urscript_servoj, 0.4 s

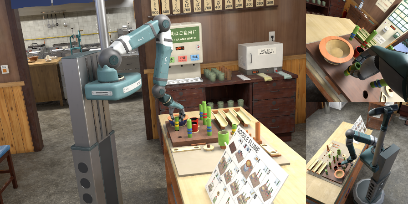R joints -51 59 135 -51 13, 280 310 109, -10 10 -99, 76 65 -1, 16, tips 15 31 124, 24 62 125, 7 61 125. Torso joints 861. Base. Camera 880 -1406 736, -38 88 -27, 92 37 -8
servoj([-0.8951, 1.0314, 2.3540, -0.8955, 0.2290])
rq_move(213)
set_thumb([0.015, 0.031, 0.124])
set_index([0.024, 0.062, 0.125])
set_middle([0.007, 0.061, 0.125])
set_torso([0.861])
set_base([0.000, 0.000, 0.0000])

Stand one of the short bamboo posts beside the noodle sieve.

servoj([-0.9040, 1.0925, 2.3166, -0.9237, 0.1849])
rq_move(252)
set_thumb([0.016, 0.042, 0.121])
set_index([0.023, 0.058, 0.124])
set_middle([0.007, 0.056, 0.123])
set_base([0.000, 0.000, 0.0001])
